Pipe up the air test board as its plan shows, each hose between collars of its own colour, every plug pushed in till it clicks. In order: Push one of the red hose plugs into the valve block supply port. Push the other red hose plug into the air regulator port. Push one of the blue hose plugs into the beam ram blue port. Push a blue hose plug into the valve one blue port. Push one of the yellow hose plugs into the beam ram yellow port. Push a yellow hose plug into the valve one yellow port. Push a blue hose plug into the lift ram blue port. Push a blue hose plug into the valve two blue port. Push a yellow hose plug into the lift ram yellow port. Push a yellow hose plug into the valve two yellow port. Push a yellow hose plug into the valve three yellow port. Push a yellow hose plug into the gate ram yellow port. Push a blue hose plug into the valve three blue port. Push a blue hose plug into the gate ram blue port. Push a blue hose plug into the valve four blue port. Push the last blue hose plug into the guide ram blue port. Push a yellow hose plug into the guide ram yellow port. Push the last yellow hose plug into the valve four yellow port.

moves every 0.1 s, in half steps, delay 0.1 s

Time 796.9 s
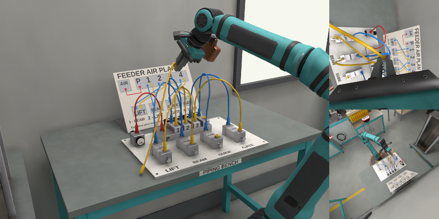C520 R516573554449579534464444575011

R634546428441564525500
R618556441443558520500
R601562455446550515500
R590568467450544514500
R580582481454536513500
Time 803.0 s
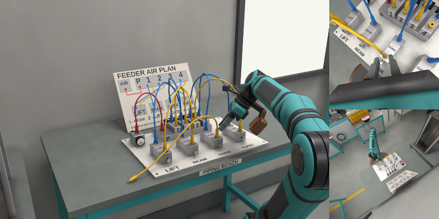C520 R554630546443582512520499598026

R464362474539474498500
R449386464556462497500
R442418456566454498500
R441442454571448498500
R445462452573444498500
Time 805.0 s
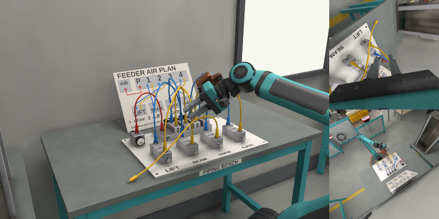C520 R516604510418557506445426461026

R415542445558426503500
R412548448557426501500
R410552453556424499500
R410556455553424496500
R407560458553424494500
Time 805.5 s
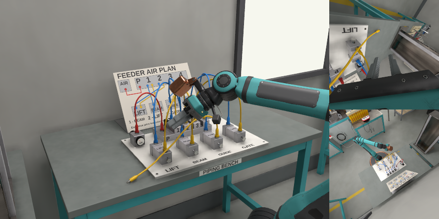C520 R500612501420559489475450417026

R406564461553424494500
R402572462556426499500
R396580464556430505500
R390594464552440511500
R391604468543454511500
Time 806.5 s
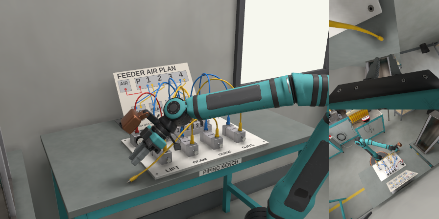C520 R469639491430567475533499406026

hold
hold
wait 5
R501498496
hold
hold
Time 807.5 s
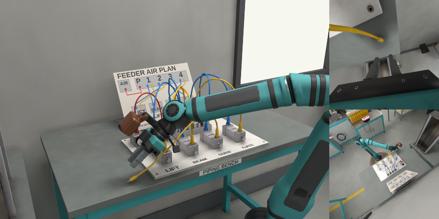C520 R469640490430567475533499406026

hold
R500500500
hold
R500506500502498499503
R500516500502496499500
R498536501502490499500
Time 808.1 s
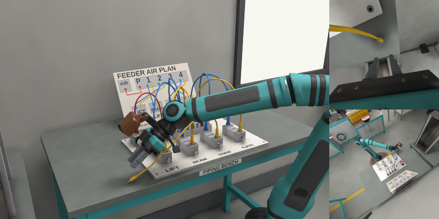C520 R469640490430567475534500406029

R499560503502484499500
R499572503499482498500
R499572503499486498500
R500558500
R499542498
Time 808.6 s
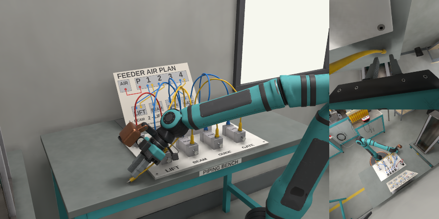C520 R468652491433568469542500409029

R501524497
hold
hold
hold
hold
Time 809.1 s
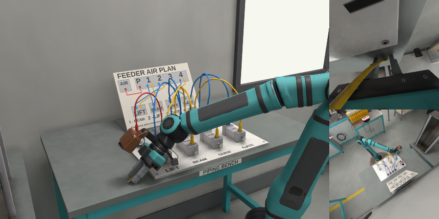C520 R468655491434568468543500410029

R502498499505506490497
R502496499510512480500
R501494497510512480500
R501492496
hold
hold
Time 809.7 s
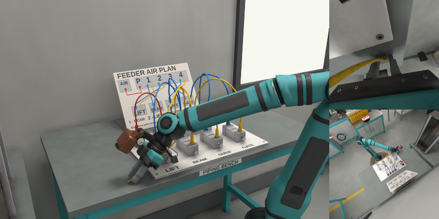C520 R468655491438575474538500408026

hold
hold
R501498497500500500474
hold
hold
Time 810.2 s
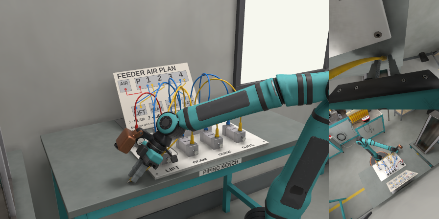C520 R468655490439575475537500407012

hold
R499496498
R499486498
R499470498
R502446499
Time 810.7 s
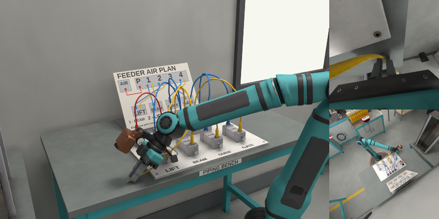C520 R468654490439575475537500407011

R502424499
R502416499
R501420497
R501442497
hold
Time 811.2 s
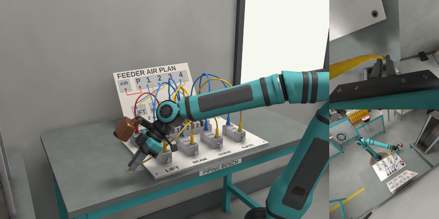C520 R469641490439575475537500407011

hold
hold
hold
hold
R506482505
R514460512499502498500
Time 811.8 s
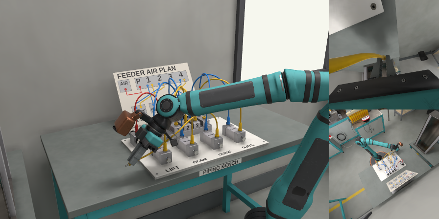C520 R469638490439575475537500407011

R533426531495504497500
R554398550489510493500
R572378567482520491500
R582370579478532490500
R586368586473550494500
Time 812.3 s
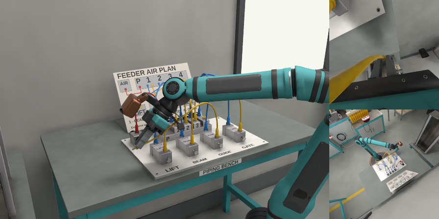C520 R478621499440575474530491405011

R587370590472564498500
R585376590472576505500
R583380589473582513500
R581388590473586515500
R582390593471588515500
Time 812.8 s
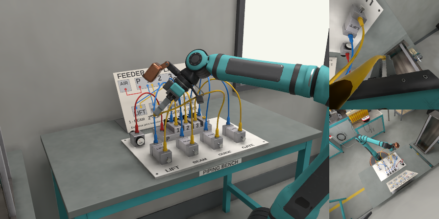C520 R492600515430571488492475404011

R584390599466588513500
R586388607463586508500
R587390615458584505500
R586392619455584504500
R586398626453582503500
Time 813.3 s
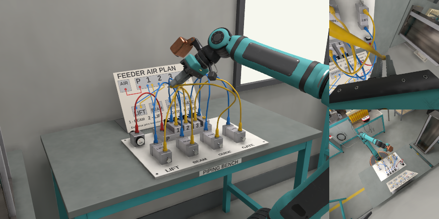C520 R508580533426566512447453430011

R586404630453582503500
R587412634451580503500
R586422638449580504500
R585436643447578504500
R584450645442576504500
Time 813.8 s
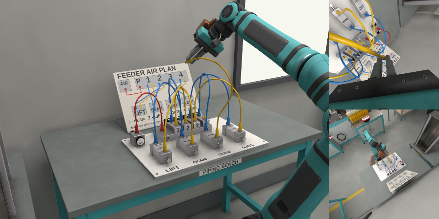C520 R525562560435571527425435488011

R580474640438570503500
R573496632432564503500
R564528616427556500500
R552554599421550496500
R542584579418544493500
